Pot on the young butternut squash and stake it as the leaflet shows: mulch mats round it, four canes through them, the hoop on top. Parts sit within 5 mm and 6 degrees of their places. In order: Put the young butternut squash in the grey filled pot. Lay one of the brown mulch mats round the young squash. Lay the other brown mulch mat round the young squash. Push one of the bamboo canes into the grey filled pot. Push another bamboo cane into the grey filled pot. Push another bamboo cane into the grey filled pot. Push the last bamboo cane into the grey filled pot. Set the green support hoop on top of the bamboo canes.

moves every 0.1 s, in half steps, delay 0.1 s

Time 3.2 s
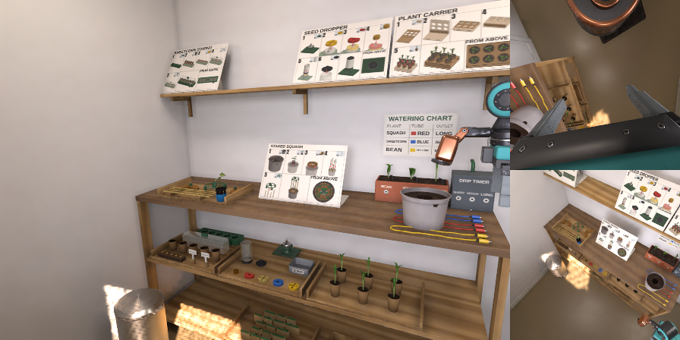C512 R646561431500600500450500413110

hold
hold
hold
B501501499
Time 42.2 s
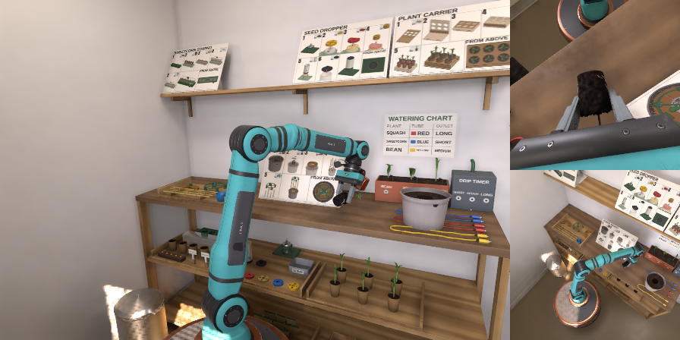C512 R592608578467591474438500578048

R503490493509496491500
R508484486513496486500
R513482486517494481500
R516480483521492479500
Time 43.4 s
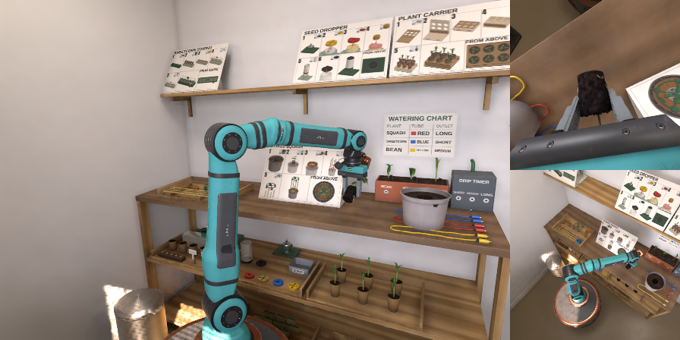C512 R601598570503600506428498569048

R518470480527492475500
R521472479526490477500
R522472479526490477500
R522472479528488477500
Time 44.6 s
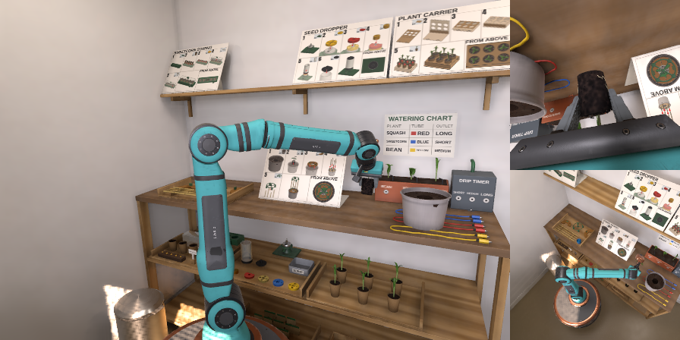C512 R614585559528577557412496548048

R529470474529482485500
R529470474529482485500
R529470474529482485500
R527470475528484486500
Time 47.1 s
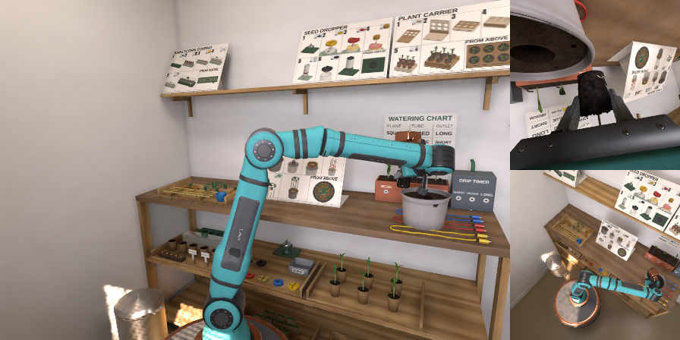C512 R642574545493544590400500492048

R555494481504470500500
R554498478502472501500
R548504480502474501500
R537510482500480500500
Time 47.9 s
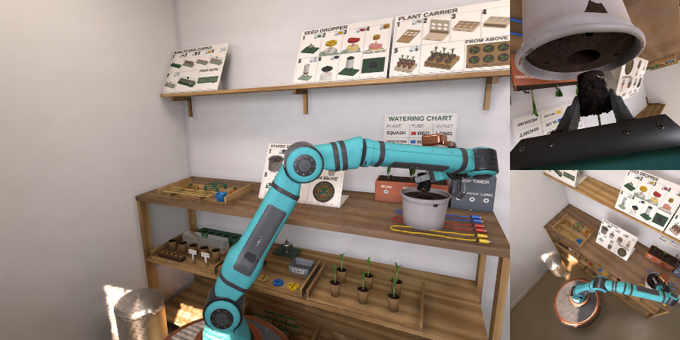C512 R657577540469542585406500466048

hold
R496498498
hold
hold
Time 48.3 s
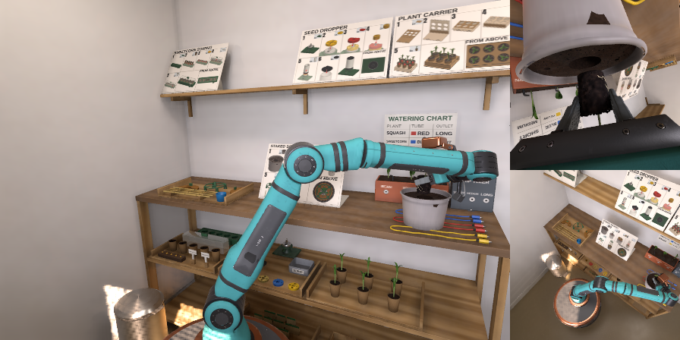C512 R657579539469542585406500466048

R498502499
R496506498
R498510499
R498514499
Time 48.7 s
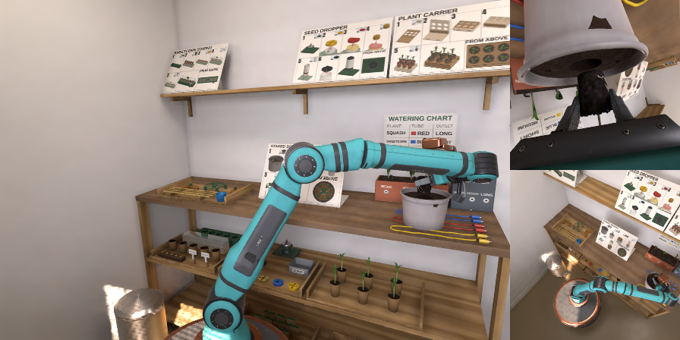C512 R657580539469542585406500466048

R497518501
R497524501
R498524499
R499524497
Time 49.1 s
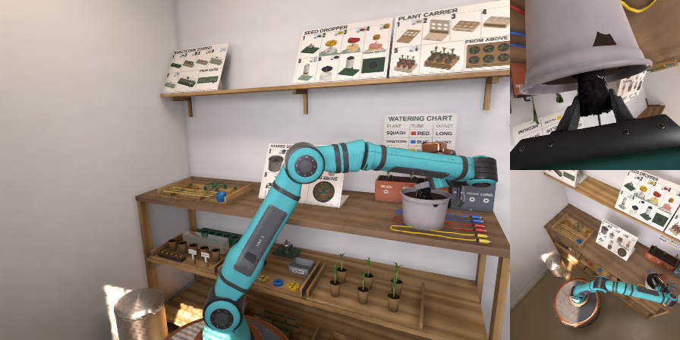C512 R657584540469542585406500466048

R498530499
R498534505
R497530507
R495512502
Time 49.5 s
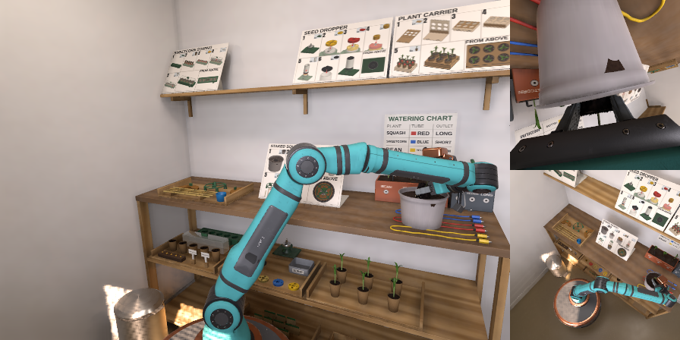C512 R658589539469542585406499466048

R496504498
hold
hold
hold
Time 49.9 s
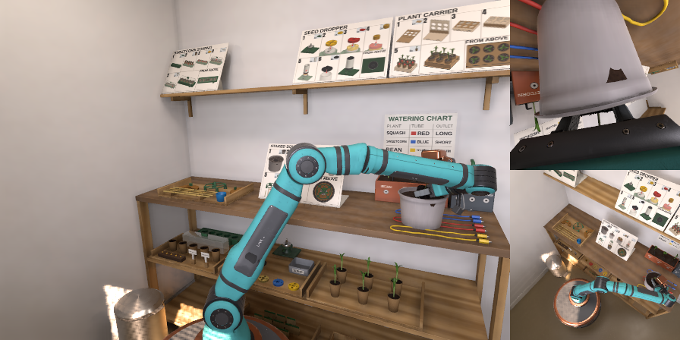C512 R657590540469542585406500466048

hold
R496496498500500500518
hold
hold
hold
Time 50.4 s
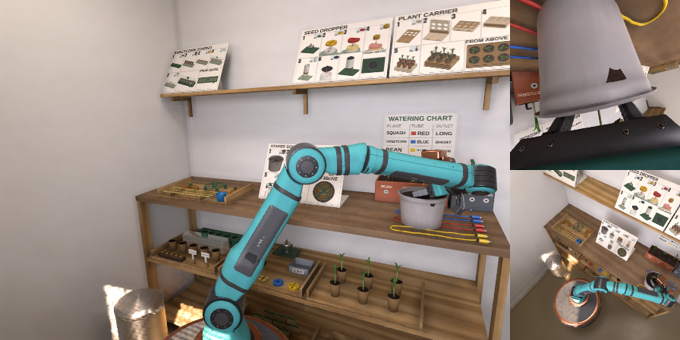C512 R657590539469542585406499466066

hold
hold
R501488492
R506478481
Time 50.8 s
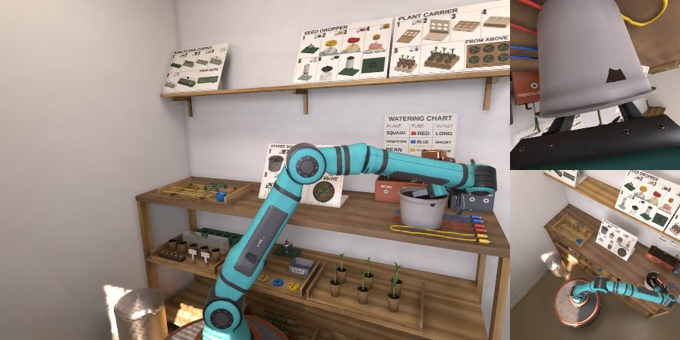C512 R657590539469542585406499466066

R510464467
R512456459
R512448450
R511444448500502500500
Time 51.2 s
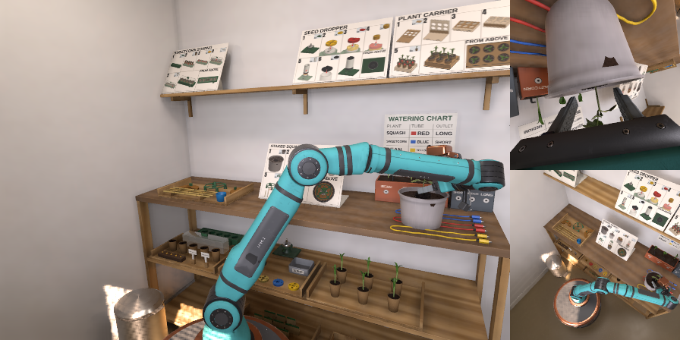C512 R660585534469542585406500466066

R508446449495504498500
R503450455490508498500
R495454467480512495500
R490458478474516495500
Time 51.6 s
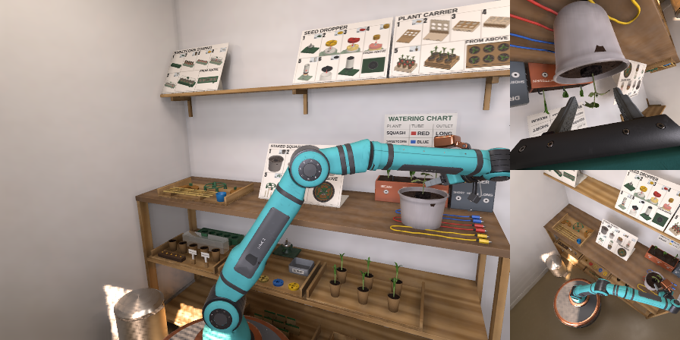C512 R661576525472546584405499469066

R484462486468520492500
R482462487467522491500
R480464486467522491500
R478466486464522492500
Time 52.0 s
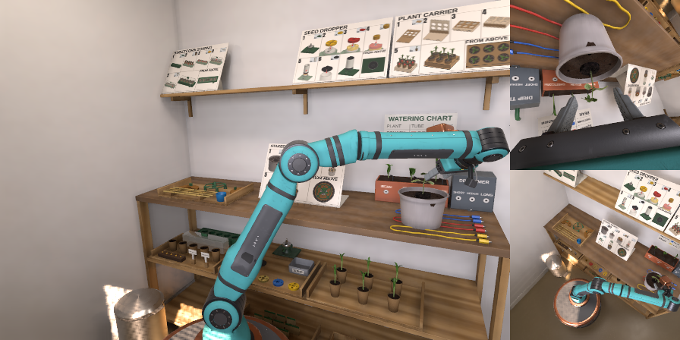C512 R659570523483562577402498480066

R478470490463522494500
R475472493463522494500
R474476499464524497500
R474482504465524500500
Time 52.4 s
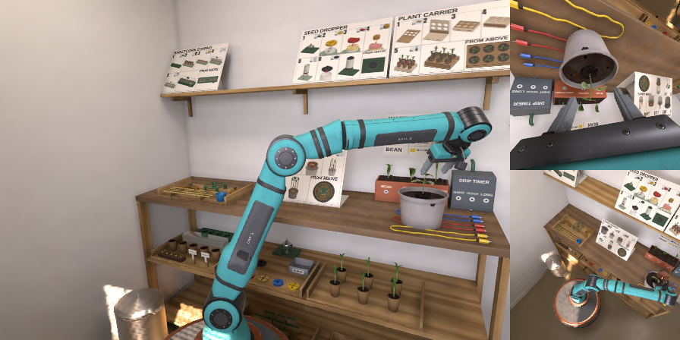C512 R656565521495578563400498494066

R475486513465524504500
R476492520466524507500
R475492522466524507500
R474492523466524507500
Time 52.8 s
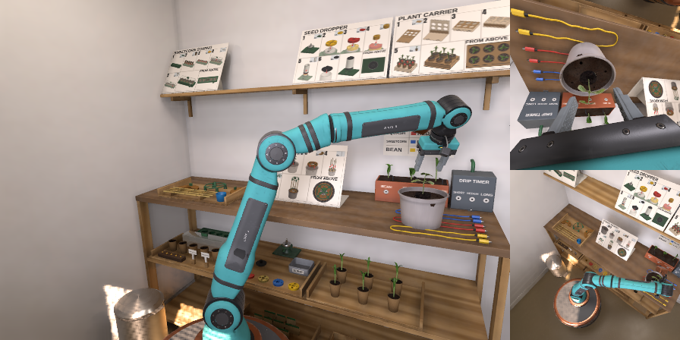C512 R652563524501589546401496510066

R475492522464524506500
R477492522464524506500
R477492522464524506500
R475492522467524505500
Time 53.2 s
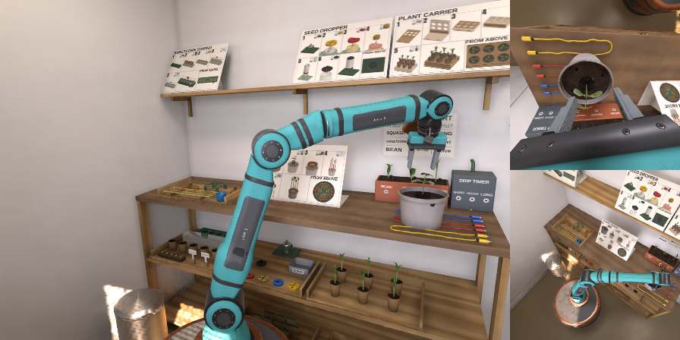C512 R648563528502597525403496525066

R474492519469522506500
R475492517472520505500
R481492513476516504500
R484492510481514503500
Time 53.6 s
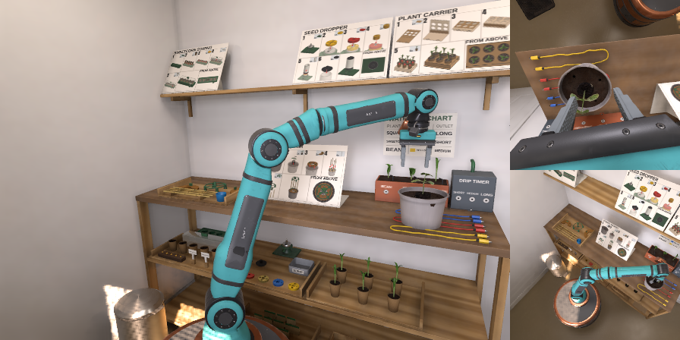C512 R644562531501600507408499538066

hold
hold
hold
hold
R498504499505500498495
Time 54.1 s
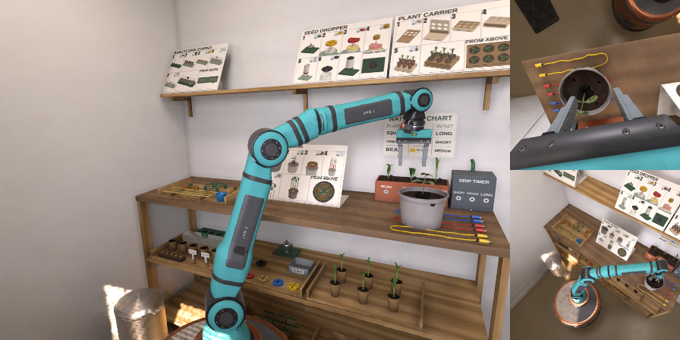C512 R643561532500600500410500543066

R500510500511502494500
R503516499518504490495
R505520498522506486500
R510524498527508484494
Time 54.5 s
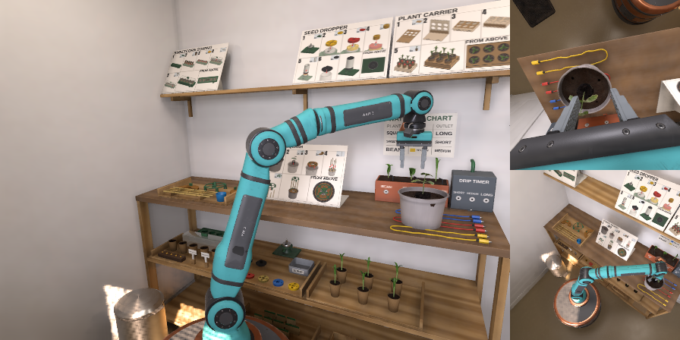C512 R643563532504600507410500544056

R512530499531508481500
R512530499533510480495
R511530496533510480500
R512530497533510480495
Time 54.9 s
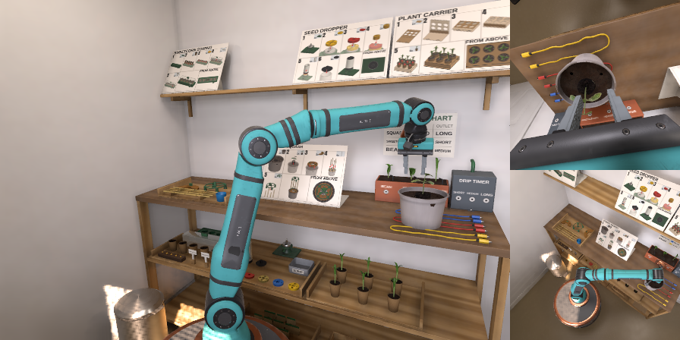C512 R646569532515596524413501549045

R513532495532508477500
R514532498532508477494
R512532497532508477500
R514530498533508480495
